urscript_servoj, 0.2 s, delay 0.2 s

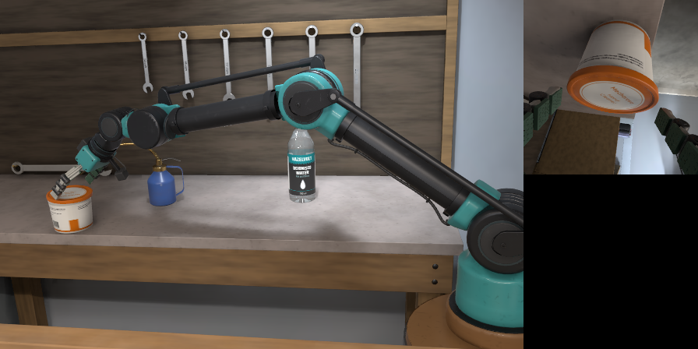R joints 15 58 101 0 45 1, 1221 -311 107, 68 -19 -71, 26 96 0, 116. Camera 459 1046 577, 18 -94 -30, -98 -17 -5
servoj([0.2597, 1.0118, 1.7596, -0.0082, 0.7841, 0.0092])
rq_move(1)

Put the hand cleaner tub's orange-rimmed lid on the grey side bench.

servoj([0.2591, 1.0161, 1.7840, -0.0088, 0.7860, 0.0100])
